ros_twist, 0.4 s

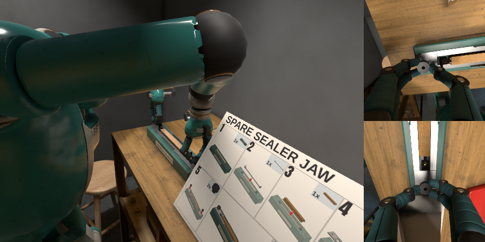R 436 -65 81, 0 0 -100, 98 21 0, 14, tips 0 -16 143, 12 17 146, -12 14 145. L 379 245 82, 0 0 -100, -1 -100 0, 14, tips 0 16 144, 12 -16 146, -12 -14 146. Base. Camera 185 -606 486, 31 85 -42, 95 -32 5

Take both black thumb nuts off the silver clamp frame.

right_twist: {linear: {x: 0.001, y: -0.002, z: 0.007}, angular: {x: -0.01, y: 0.01, z: 1.42}}
right_gripper: {position: 0.001}
right_thumb: {thumb_x: 0.000, thumb_y: 0.000, thumb_z: 0.000}
right_index: {index_x: 0.000, index_y: 0.000, index_z: 0.000}
right_middle: {middle_x: 0.000, middle_y: 0.000, middle_z: 0.000}
left_twist: {linear: {x: 0.000, y: -0.001, z: 0.005}, angular: {x: 0.01, y: -0.01, z: 1.41}}
left_gripper: {position: 0.000}
left_thumb: {thumb_x: 0.000, thumb_y: 0.000, thumb_z: 0.000}
left_index: {index_x: 0.000, index_y: 0.000, index_z: 0.000}
left_middle: {middle_x: 0.000, middle_y: 0.000, middle_z: 0.000}
cmd_vel: {linear: {x: 0.000, y: 0.000}, angular: {z: 0.000}}
